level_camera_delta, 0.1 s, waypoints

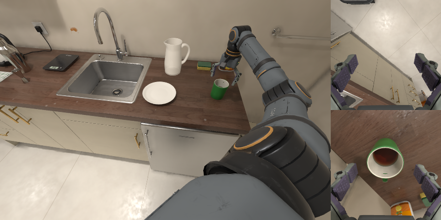R 306 458 600, 0 100 0, -75 0 66, 106. L -479 318 1, 0 100 0, -80 0 -60, 106. Camera 574, 0 76 65, 100 0 0

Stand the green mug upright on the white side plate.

R502527502501500501500 L500500499500500500500
